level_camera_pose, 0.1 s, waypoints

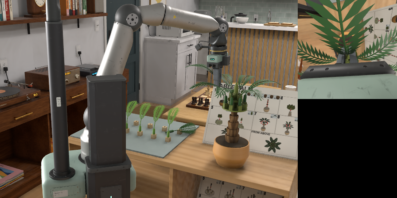R 282 356 1455, 4 100 -2, 54 0 84, 11. Base. Camera 686, 0 28 96, 100 -2 0
R571589614504600498554500584011 B500500500

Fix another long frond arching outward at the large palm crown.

R576591608505600497557500582000
